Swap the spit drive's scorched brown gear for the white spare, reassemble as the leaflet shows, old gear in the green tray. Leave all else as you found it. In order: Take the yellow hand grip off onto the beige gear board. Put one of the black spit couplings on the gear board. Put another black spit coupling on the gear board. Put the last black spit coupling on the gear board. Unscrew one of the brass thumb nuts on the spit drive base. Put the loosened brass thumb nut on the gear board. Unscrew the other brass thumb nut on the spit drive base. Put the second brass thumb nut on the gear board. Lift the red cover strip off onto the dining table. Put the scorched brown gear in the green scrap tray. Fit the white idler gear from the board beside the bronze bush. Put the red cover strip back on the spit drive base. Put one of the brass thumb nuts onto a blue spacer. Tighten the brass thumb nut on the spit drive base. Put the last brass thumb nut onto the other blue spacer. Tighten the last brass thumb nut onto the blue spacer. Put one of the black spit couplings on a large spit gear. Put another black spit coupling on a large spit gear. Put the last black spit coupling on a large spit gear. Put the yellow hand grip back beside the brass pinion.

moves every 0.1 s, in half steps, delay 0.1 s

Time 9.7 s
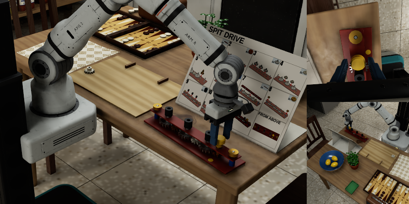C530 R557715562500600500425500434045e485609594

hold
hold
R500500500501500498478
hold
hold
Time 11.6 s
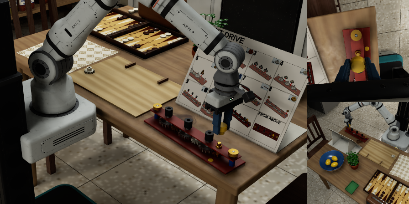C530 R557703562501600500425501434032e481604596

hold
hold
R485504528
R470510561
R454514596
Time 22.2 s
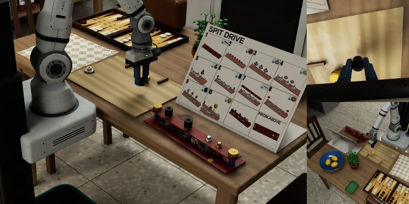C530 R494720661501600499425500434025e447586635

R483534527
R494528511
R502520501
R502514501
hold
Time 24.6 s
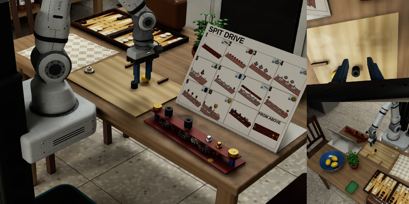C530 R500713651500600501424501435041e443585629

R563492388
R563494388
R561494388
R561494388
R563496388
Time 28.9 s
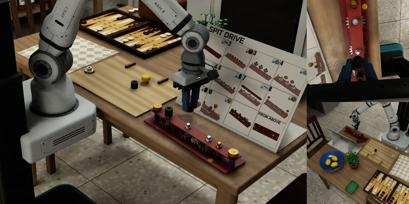C530 R535703588500600500425500434025e463591610

R467522593
R459528612
R455532621
R455532625
R456530623
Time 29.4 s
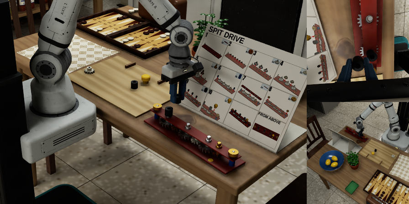C530 R525710617500600499424500434025e457589620

R454532623
R454532623
R455532625
R456534623
R457536617
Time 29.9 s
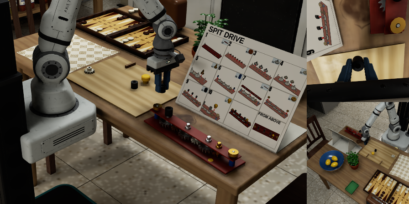C530 R514718645500600499424500434025e456588629

R464532594
R476526567
R489524535
R497524514
R499520502
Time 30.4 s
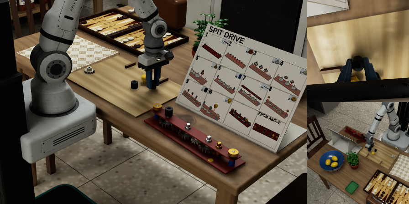C530 R507726663500600500424500434025e460591640

R501514498
hold
hold
R500504500500500500515
R500504500500500500512
hold
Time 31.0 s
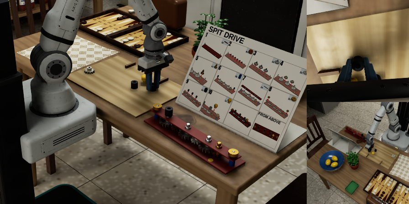C530 R508727663500600501424501434025e461592640

hold
hold
hold
R500476500
R502454492500500500504
R509446453
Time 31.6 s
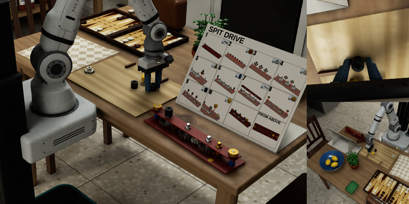C530 R508726663500600500424500434037e461591640

R520458411
R526468381
R528472373
R528474368
R529474366
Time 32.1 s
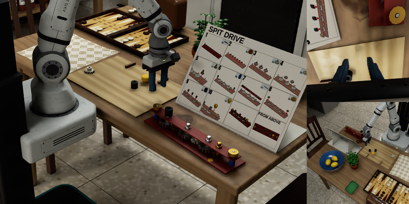C530 R513715638500600501424501434041e453587626

R530476365497500501500
R528478370
R524486393
R518494423
R510500460
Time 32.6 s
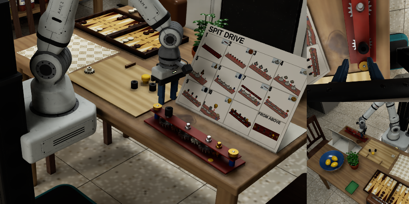C530 R520710608500600501424501435041e454588617

R503502486
hold
R500500500
R500502500500502500497
R500516500
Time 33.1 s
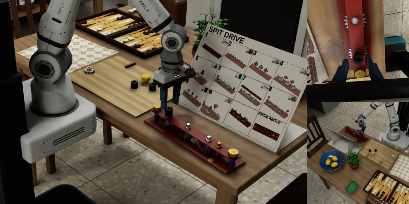C530 R521710604500600500424500434041e455588616

R497530501500500500507
R498534499
R500528500
R500516500
hold
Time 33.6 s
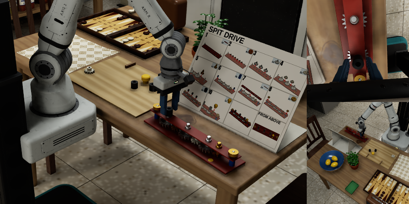C530 R521717604500600500424500435038e460590615

hold
R500500500500500500477
hold
hold
hold
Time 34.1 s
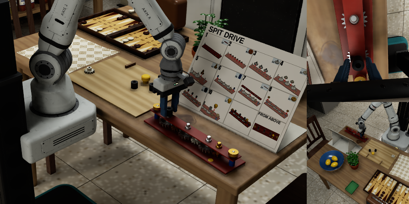C530 R520717604500600500424500435027e460590615

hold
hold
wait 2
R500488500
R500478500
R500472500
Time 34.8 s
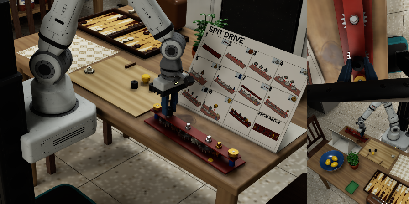C530 R521716604500600500424500435025e460590615

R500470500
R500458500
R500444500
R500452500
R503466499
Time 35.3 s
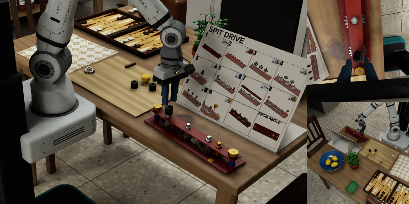C530 R520706604500600500424500435026e452587617

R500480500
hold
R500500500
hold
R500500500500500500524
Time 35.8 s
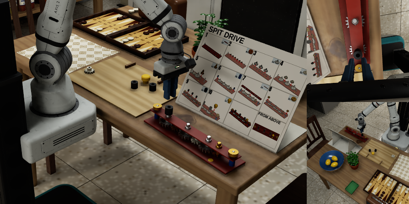C530 R521702604500600500424500435015e450586617

hold
hold
hold
hold
hold
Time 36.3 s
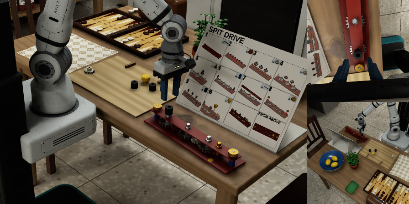C530 R520702604500600500424500435039e450586617

R500502500
R500518500
R500536500
R503548499
R503548499
R500538500
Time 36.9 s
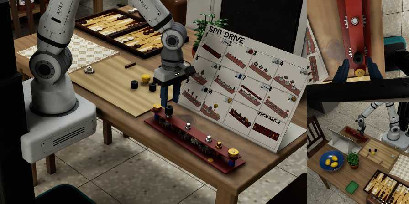C530 R521710604500600500424500435039e454588617

R497526501
R500516500
R500514500
hold
hold
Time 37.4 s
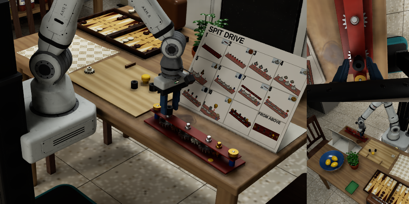C530 R521716604500600500424500435039e459589616

R500500500
R500500500500500500476
hold
hold
hold
hold
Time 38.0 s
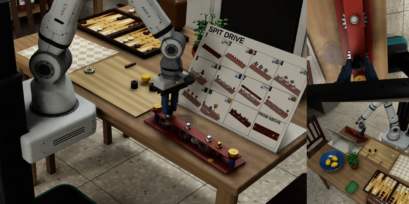C530 R521716604500600500424500435026e459589616

hold
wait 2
R500492500
R500482500
R500476500
R500474500
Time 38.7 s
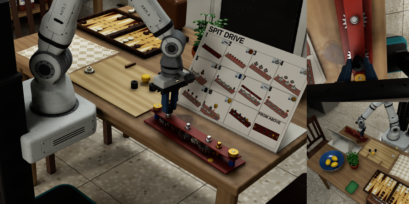C530 R520714604500600500424500435025e458589616

R500464500
R500452500
R500452500
R500464500
R503480499
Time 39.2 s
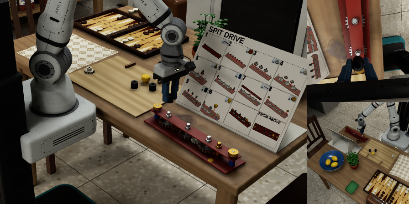C530 R520704604500600500424500435025e451587617

hold
R500500500
hold
hold
hold
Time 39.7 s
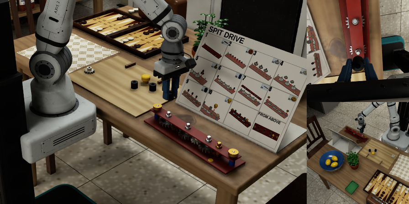C530 R521702604500600500424500435025e450586617

R488510527
R472524558
R457536590
R449542606
R443546617
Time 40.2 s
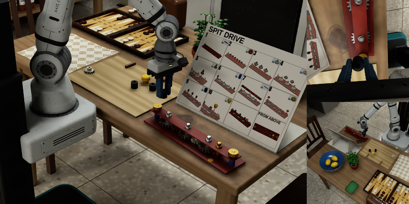C530 R513709620500600499424500435025e447586622

R440548618
R441548616
R444548611
R455542589
R469536563
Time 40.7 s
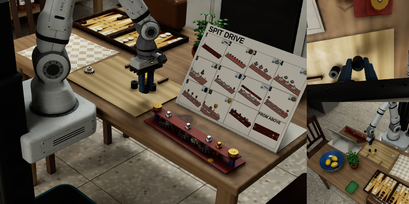C530 R500720646500600499424499435025e448586629

R485528533
R496524512
R499520502
R500516500
R500508500
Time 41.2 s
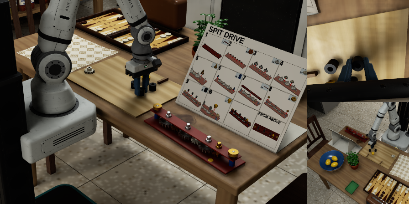C530 R497727652500600500424500435025e454588634

hold
hold
R500502500498500499514
R500502500498500499512
hold
hold
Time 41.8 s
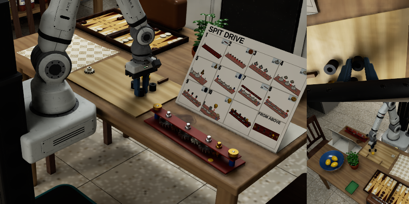C530 R497727652500600500424500435031e454588634

hold
hold
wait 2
R501478498
R503456495500506500507
R509452475500538500500
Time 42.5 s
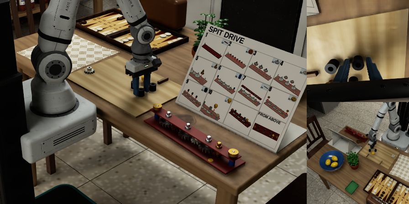C530 R497723652500600500423500436038e450587633

R518464453500572500500
R525476439500594500500
R525480434500600500500
R524484433498600499500
R525484434498600499500
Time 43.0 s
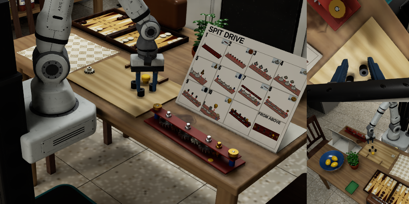C530 R503716637500600500400500507044e446585626

R525484434498600499500
R525484434498600499500
R525486434498600499500
R524486436498596499500
R521492443500584500500
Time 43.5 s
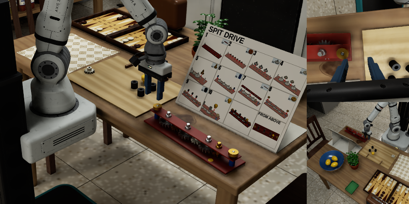C530 R509713622500600500436500577044e447585622

R516498456498566499500
R509502475498538499500
R505502491498514499500
hold
hold
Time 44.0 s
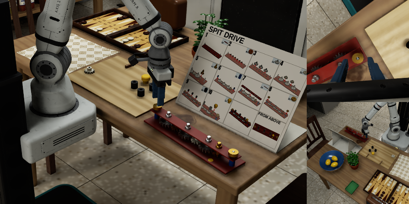C530 R511712615500600500471500596044e449586620

R500514500500484500497
R500530500500470500500
R500536500499476502507
R500530500
R498516499500498500500
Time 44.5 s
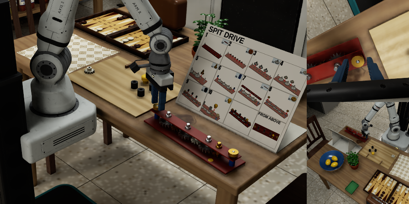C530 R512719615500600499458500591041e455588620

hold
hold
R500500500500500500478
hold
hold
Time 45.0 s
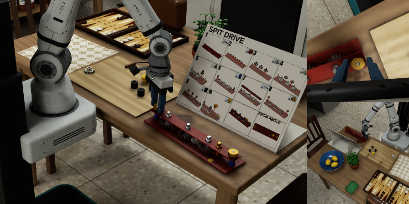C530 R512719614500600500457500591041e455588619

R500498500
hold
hold
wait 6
R502496501500454500500
R502496501502406501500
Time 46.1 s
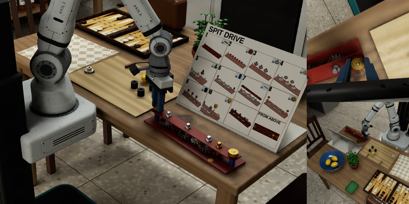C530 R512719614500600500456500590028e455588619

R503496499502382501500
R503496499502380501500
R503496499502378501500
R503496499502378501500
R503496499502378501500
